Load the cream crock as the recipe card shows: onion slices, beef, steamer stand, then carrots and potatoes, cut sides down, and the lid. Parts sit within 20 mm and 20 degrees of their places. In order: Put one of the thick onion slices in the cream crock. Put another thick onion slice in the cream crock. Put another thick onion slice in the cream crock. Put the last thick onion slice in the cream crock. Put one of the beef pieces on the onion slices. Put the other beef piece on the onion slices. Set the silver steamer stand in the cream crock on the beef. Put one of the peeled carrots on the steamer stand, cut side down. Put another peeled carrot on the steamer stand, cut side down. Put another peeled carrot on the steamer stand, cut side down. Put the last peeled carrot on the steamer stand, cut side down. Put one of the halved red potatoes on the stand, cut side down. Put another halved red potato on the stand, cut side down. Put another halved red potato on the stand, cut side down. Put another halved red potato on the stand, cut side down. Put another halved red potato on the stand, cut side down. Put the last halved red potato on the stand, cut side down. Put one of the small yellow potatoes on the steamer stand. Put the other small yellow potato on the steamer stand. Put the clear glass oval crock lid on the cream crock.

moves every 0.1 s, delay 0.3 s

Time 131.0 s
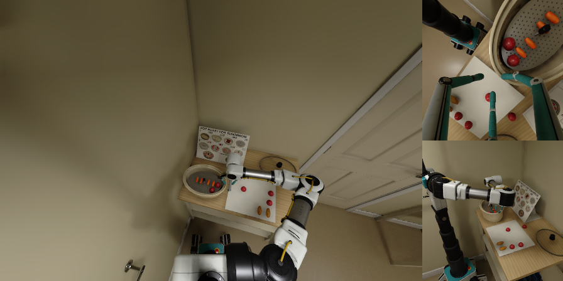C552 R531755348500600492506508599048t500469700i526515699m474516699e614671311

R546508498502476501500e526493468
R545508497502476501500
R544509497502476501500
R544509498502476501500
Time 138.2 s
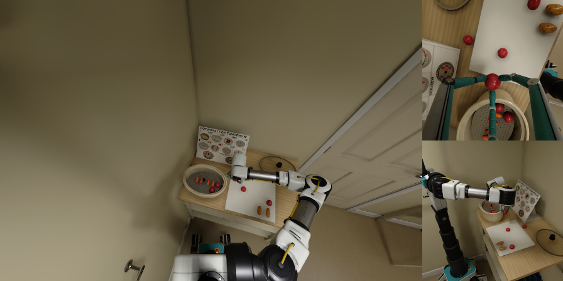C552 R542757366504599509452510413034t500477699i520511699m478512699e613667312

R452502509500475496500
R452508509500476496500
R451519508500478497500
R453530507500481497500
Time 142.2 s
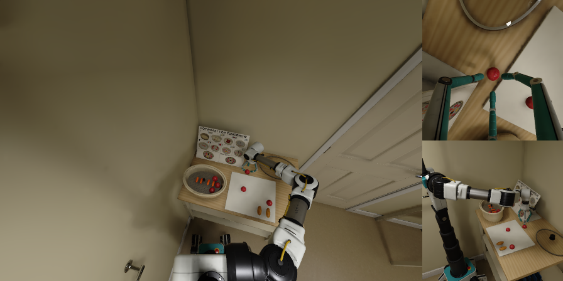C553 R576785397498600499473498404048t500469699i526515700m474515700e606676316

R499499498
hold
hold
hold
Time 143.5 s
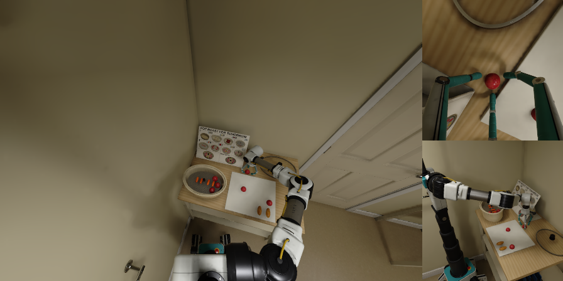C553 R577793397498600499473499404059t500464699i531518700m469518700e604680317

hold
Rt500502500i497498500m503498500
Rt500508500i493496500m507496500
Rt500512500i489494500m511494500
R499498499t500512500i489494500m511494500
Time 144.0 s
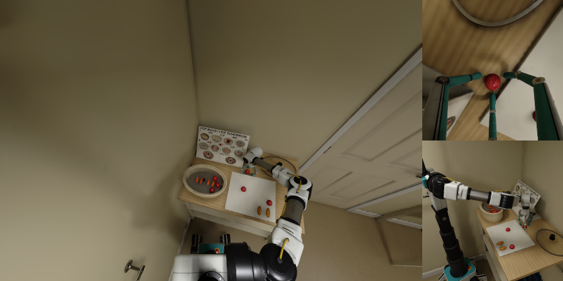C552 R577794397498600499473499404059t500464699i531518700m469518700e604681317

Rt500502500i497498499m503498499
Rt500505498i493495497m508495497
Rt500509497i487492495m513492495
Rt500511497i486493496m513492496
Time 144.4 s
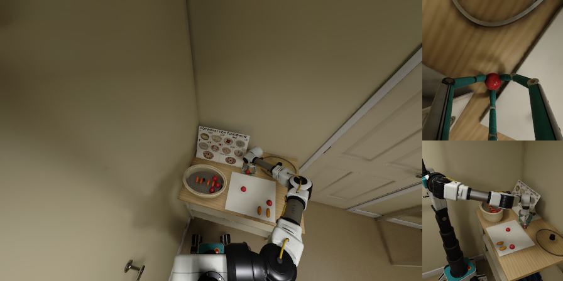C552 R577794397498600499473499404037t500475700i521513700m479513700e604681317

hold
hold
R499490498i488492496m513493496
R497479497
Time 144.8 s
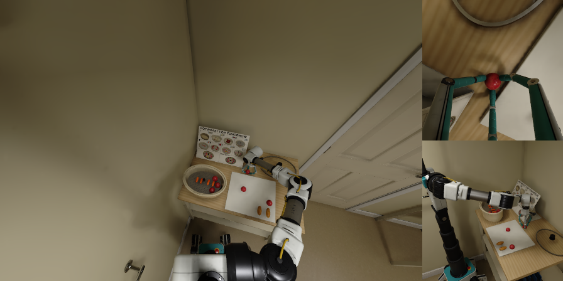C552 R577794397498600499473499404034t500476699i520512699m480511699e604681317

R491462497500501500500
R481450495500503501500e511475497
R469445493501505502500
R458445490501508503500
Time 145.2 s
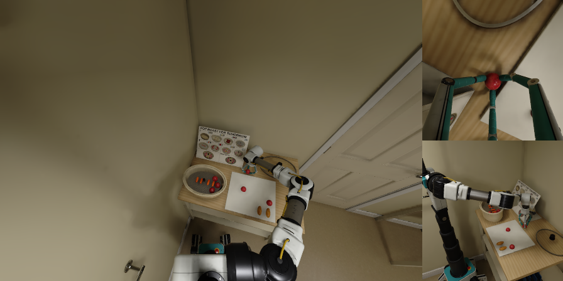C553 R576789397498600500473499404034t500476699i520512699m480512699e605678316

R449450488501510504500
R444455487501511504500
R439461486500511504500e493488508
R436464485500512505500e490490510
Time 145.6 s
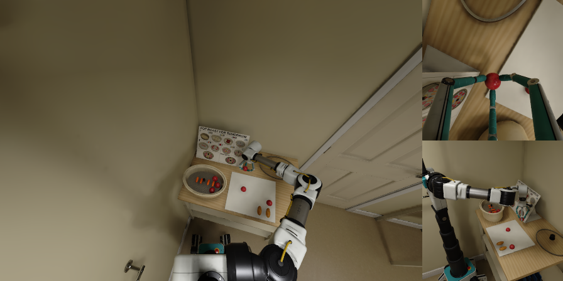C552 R564771395495600502466500406034t500476699i520512699m480512699e608670315

R434470485500512505500e487490512
R433474484500512505500
R432479484500511505500
R430482483500511505500
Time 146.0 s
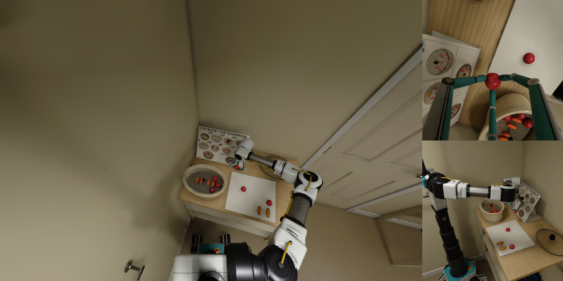C552 R546761391491600503455499411034t500476699i520512699m480511699e607667317

R429485483500511505500
R427488483500512505500
R427490484500512506500e468504518
R428494484500511506500e467504517
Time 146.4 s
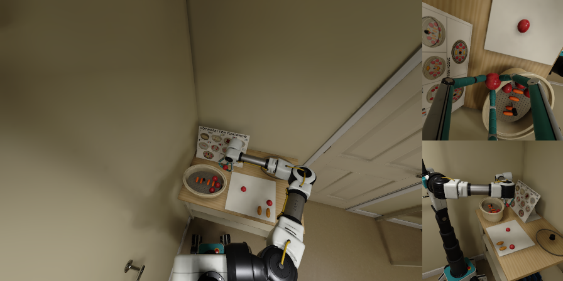C552 R524754386486599505444496418034t500476699i520512699m480511699e601666322

R429499482500511506500
R430504481500511505500
R430511482500511506500
R432518484500511505500
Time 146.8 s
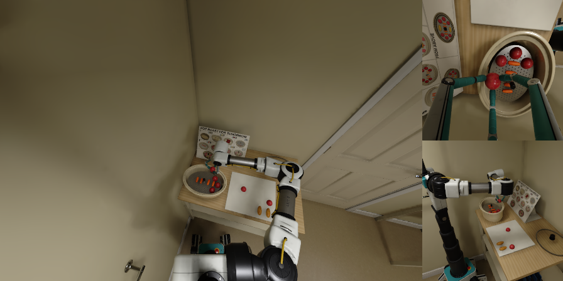C553 R500751381481598507433493426034t500476699i520512699m480511699e590667329

R439529486500509505500
R449538487500507504500
R464543490
R479542493e481524498
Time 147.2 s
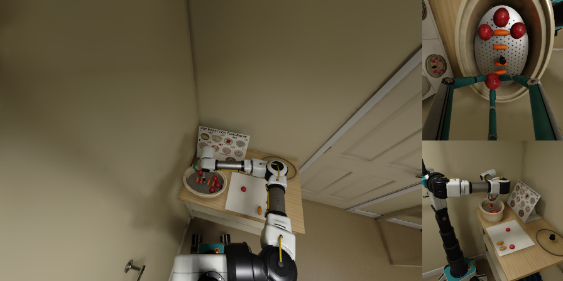C552 R478756376477597509425488435034t500476699i520512699m480511699e577672334

R490534496
R497525497
R500514498
Ri488491496m512494496
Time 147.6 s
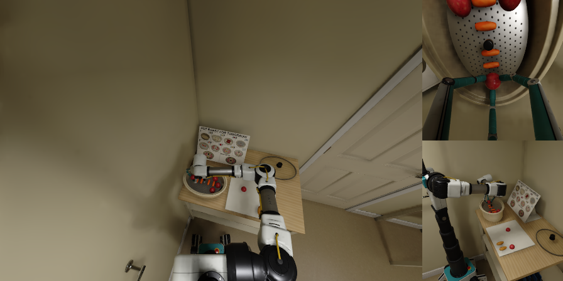C553 R467770373475596510422486438034t500476699i520512699m480511699e567682334

hold
hold
hold
hold
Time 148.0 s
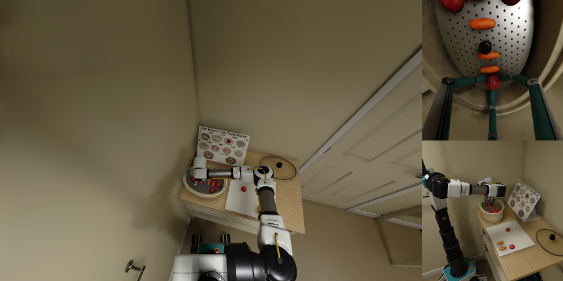C552 R466775372474596510423486438034t500476699i520512699m480512699e565685334

hold
hold
R499500500
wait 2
Rt500507498i490493497m510495497
Rt500506499i492494498m508496498
Rt500504499i494496498m506497498
R499500499t500501500i498498500m502499500
Rt500499500i500500499m499500500
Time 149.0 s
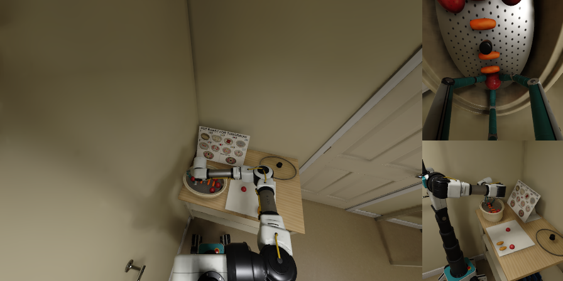C552 R466775373475596510422486438034t500476698i520512699m480512699e565685334

Rt500499500i501500500
R499498499t500498500i501500500m498501500
R500490499t500498500i502501500m497502500
R503480498t500497500i504502500m496503500
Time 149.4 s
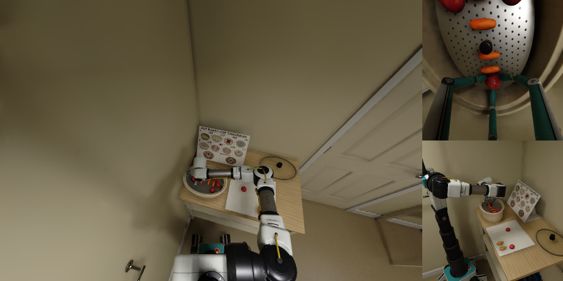C552 R466775373475596510422486438036t500475699i521512699m480512699e565685334

R516467496500500499500t500497500i504502500m496502500
R530460492t500497500
R546461487499500498500i502501500
R556467483499500498500
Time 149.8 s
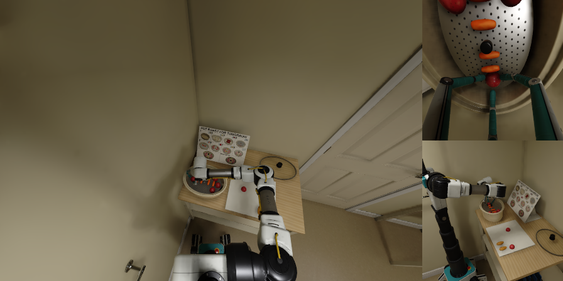C553 R467772373474596511422486438043t500472699i524514699m476514699e568683334

R562476480498500497500t500499501e556479483
R564482480498500496500
R566488480498500495500m499500500
R567493480498500495500
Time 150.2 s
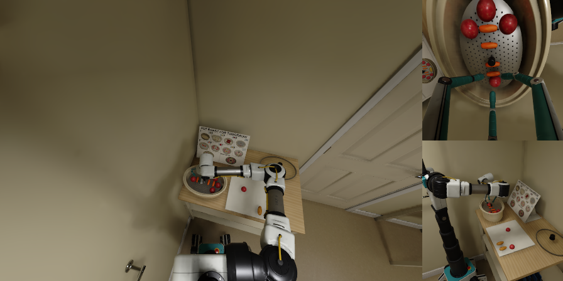C552 R480761369476596511422487439048t500470699i527515699m474515699e580677332

R568497479498500496500
R569500479498500496500
R569502479498500496500e550490460
R570504479498500496500e546490458
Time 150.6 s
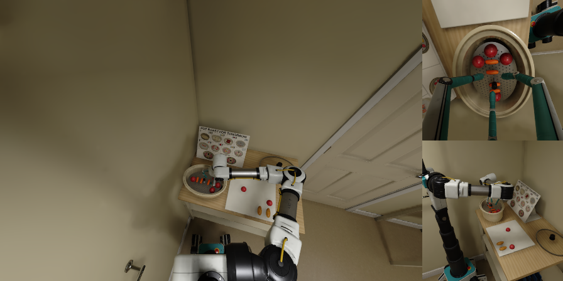C552 R502756363480598509422489439049t500469700i527515699m473515699e597672324

R569504480498500496500e543490456
R568505479498500496500e541492453
R567506479498500495500e538493452
R567507479498500495500e535494450
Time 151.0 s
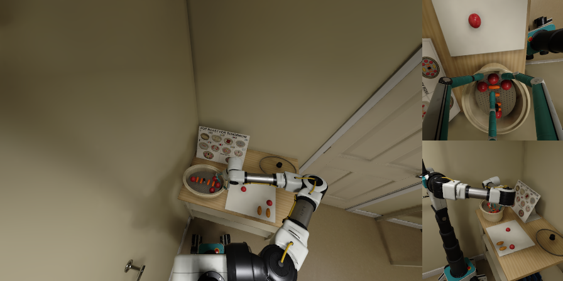C552 R528757355484598507421492439049t500469700i527515699m473515699e618668307

R567510479498500495500e532495449
R567512478498500496500e529493448
R567516478498501496500
R567518480498501496500
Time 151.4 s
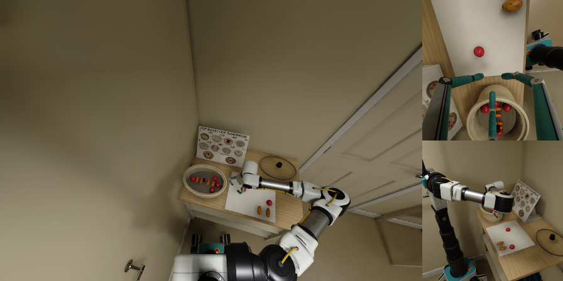C552 R551759349489599505421494439049t500469700i527515699m473515699e629666291

R567520480498500496500
R567520481499500496500
R565522481499500496500
R563526481499500496500
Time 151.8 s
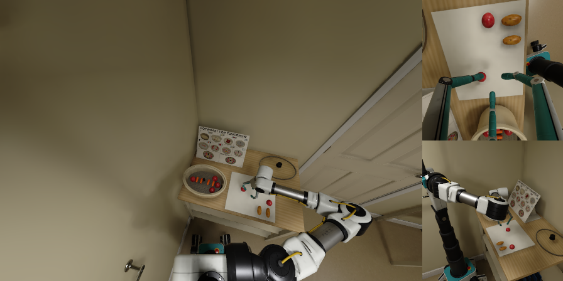C552 R571764343492600503420496440049t500469700i527515699m473515699e635665279

R557530483499500496500
R549532485
R534529489
R520524493
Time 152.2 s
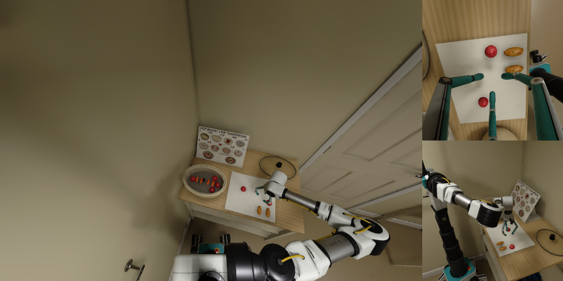C552 R595773336496600501420498440049t500469700i527515699m473515699e639664263

R509515496
hold
hold
hold
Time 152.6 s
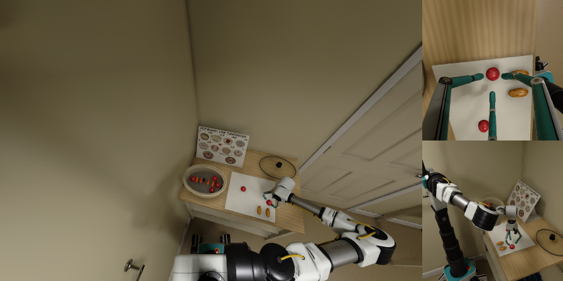C552 R607783333498600501420499440049t500469700i527515699m473515699e640664261

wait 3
R498498499
hold
R498498499
R498498499
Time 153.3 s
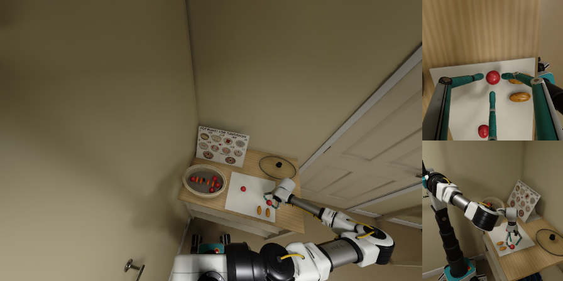C552 R607784332498600501420499440049t500469700i527515699m473515699e640665261

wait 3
R499503498t500495500i505503501m495503501
R500508497
R500514497i503502500m496502500
R501517499
R500515499
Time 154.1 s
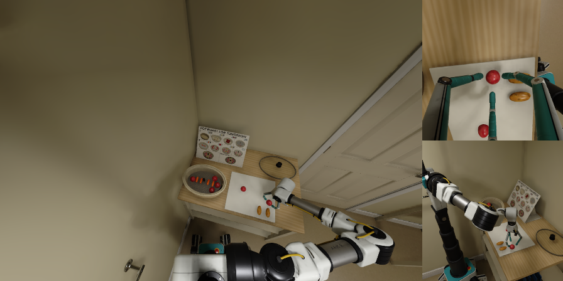C552 R607785332498600501420499440058t500465700i531517700m469517700e640665261

R500512499
R500506498
hold
hold
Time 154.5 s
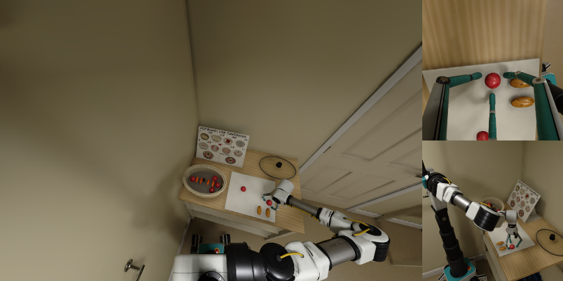C552 R608790332498600501420499440059t500464700i531518699m468518700e639667263

hold
Rt500503500i498499500m503499500
Rt500509500i493496500m508496500
Rt500512500i490494500m511494500
Rt500512500i490494500m511494500
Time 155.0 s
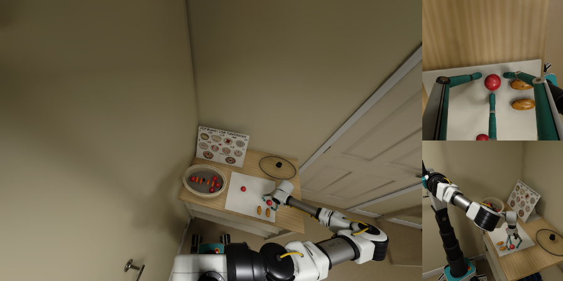C552 R608791332498600501420499440058t500465700i531518699m469518700e639667263

Rt500506500i496498500m505498500
Rt500502500
Rt500505498i494497498m507495498
Rt500510497i488493496m512492496
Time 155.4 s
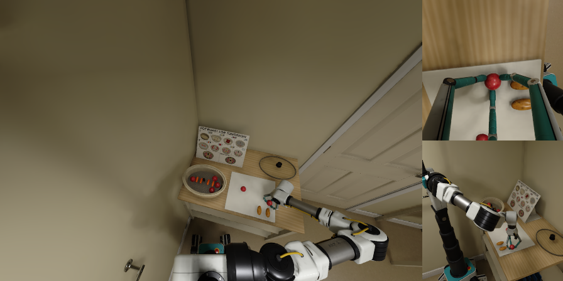C552 R608791332498600501420499440036t500477700i522512700m479513700e639667263

Rt500512496i485492495m515490494
hold
Rm514491495
Rt500510497
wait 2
R498491499
R496481500
R485468504
R473459508500499499500
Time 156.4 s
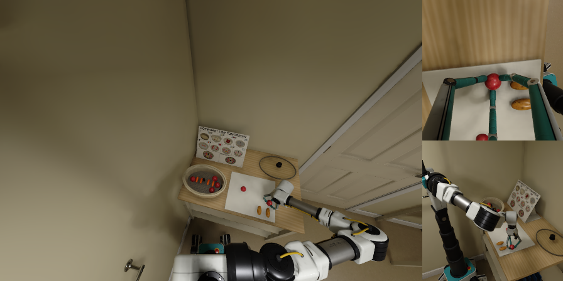C552 R608791332498600501420499440033t500479699i520512699m480512699e639667263

R458456513501498499500e498494513
R448458517501496499500
R441462520502495499500
R438467520502494499500
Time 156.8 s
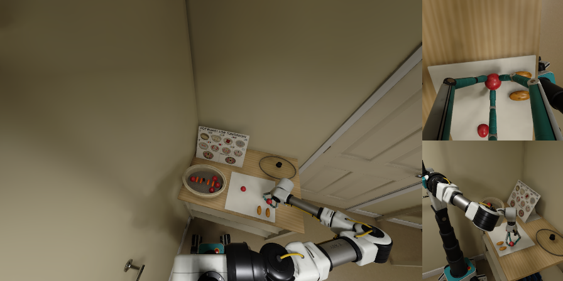C552 R603781334499600501420500439032t500479699i520512699m480512699e639665263

R436472521502494499500
R435476522503494499500
R434477523503495499500e478502551
R433478522503495499500
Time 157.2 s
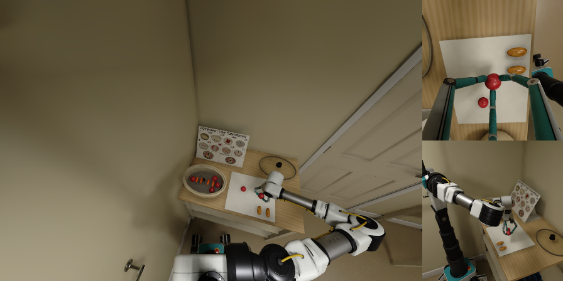C552 R584769341500600503424502435032t500479699i520511699m480512699e636665275

R433479522502494499500
R433481523502494499500
R433482524503494499500
R433483523503494498500
